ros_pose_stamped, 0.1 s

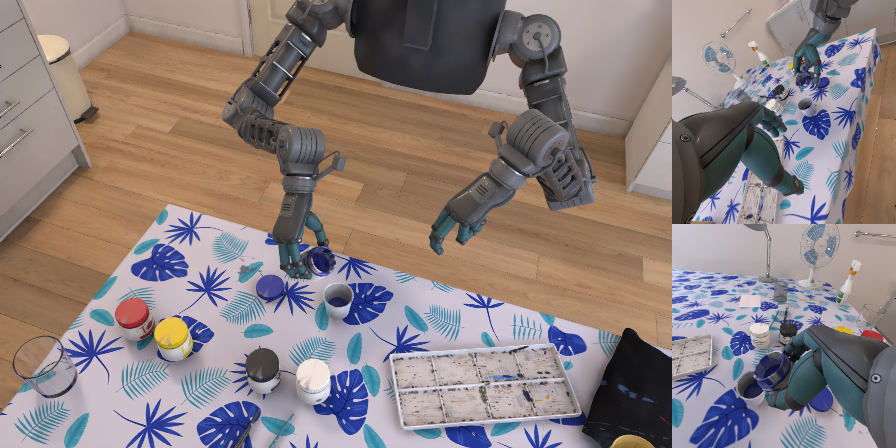R 635 -47 118, 12 45 -88, 96 -26 -1, 52, tips 16 12 124, 25 79 125, 6 80 125, -10 43 56. L 538 200 192, 1 1 -100, -77 64 0, 80, tips 15 1 124, 24 -94 126, 6 -94 125, -10 -40 66. Base. Camera 1212 184 919, -64 -21 -74, -34 94 2
right_pose: {position: {x: 0.6348, y: -0.0472, z: 0.1176}, orientation: {x: -0.772, y: -0.588, z: -0.191, w: 0.149}}
right_gripper: {position: 0.0521}
right_thumb: {thumb_x: 0.0156, thumb_y: 0.0123, thumb_z: 0.1245}
right_index: {index_x: 0.0251, index_y: 0.0785, index_z: 0.1254}
right_middle: {middle_x: 0.0063, middle_y: 0.0802, middle_z: 0.1252}
right_ring: {ring_x: -0.0104, ring_y: 0.0429, ring_z: 0.0560}
left_pose: {position: {x: 0.5384, y: 0.2000, z: 0.1918}, orientation: {x: -0.422, y: 0.906, z: 0.002, w: 0.009}}
left_gripper: {position: 0.0800}
left_thumb: {thumb_x: 0.0150, thumb_y: 0.0006, thumb_z: 0.1244}
left_index: {index_x: 0.0239, index_y: -0.0944, index_z: 0.1256}
left_middle: {middle_x: 0.0061, middle_y: -0.0943, middle_z: 0.1253}
left_ring: {ring_x: -0.0097, ring_y: -0.0399, ring_z: 0.0659}
base: {forward: 0.0000, left: 0.0000, turn_left: 0.000}

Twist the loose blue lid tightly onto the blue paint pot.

right_pose: {position: {x: 0.6349, y: -0.0473, z: 0.1174}, orientation: {x: -0.772, y: -0.588, z: -0.190, w: 0.149}}
right_gripper: {position: 0.0374}
right_thumb: {thumb_x: 0.0197, thumb_y: 0.0616, thumb_z: 0.1074}
right_index: {index_x: 0.0218, index_y: 0.0520, index_z: 0.1185}
right_middle: {middle_x: 0.0055, middle_y: 0.0536, middle_z: 0.1169}
right_ring: {ring_x: -0.0104, ring_y: 0.0430, ring_z: 0.0560}
left_pose: {position: {x: 0.5385, y: 0.2003, z: 0.1917}, orientation: {x: -0.423, y: 0.906, z: 0.003, w: 0.010}}
left_gripper: {position: 0.0803}
left_thumb: {thumb_x: 0.0151, thumb_y: 0.0009, thumb_z: 0.1244}
left_index: {index_x: 0.0238, index_y: -0.0935, index_z: 0.1255}
left_middle: {middle_x: 0.0069, middle_y: -0.0946, middle_z: 0.1253}
left_ring: {ring_x: -0.0097, ring_y: -0.0399, ring_z: 0.0658}
